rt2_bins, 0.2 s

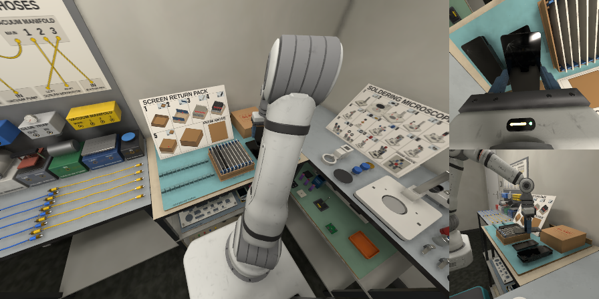R 455 -271 120, 0 0 -100, 31 95 0, 67. Base. Head -23 46. Camera -2 119 612, 64 -27 -72, -39 -92 0

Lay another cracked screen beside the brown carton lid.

0 139 124 128 128 128 100 113 128 128 128 128 128
